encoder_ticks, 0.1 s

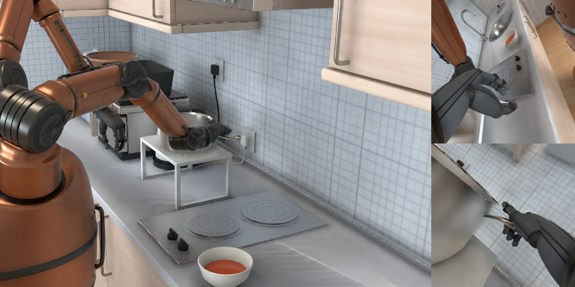R joints -36 93 -30 60 6 -39 23, 678 195 201, 53 42 -73, 74 18 64, 0, tips 54 80 67, 18 52 83, 4 50 85, -10 46 81. L joints 50 26 22 136 -136 -14 44, 334 220 228, 0 0 -100, -51 86 0, 24, tips 13 -21 104, 20 -58 105, 5 -57 105, -8 -34 55. Torso joints 343. Camera -174 -1294 776, 47 82 -32, 87 -49 1
1634,3108,1705,2731,2113,1608,2313,0,54,80,67,18,52,83,4,50,85,-10,46,81,2613,2345,2303,3592,505,1885,2551,24,13,-21,104,20,-58,105,5,-57,105,-8,-34,55,343

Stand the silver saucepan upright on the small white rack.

1637,3114,1706,2725,2113,1608,2314,0,53,80,67,19,65,89,4,69,92,-11,64,89,2611,2345,2301,3590,504,1883,2553,24,13,-21,105,20,-59,105,5,-57,105,-8,-34,54,343
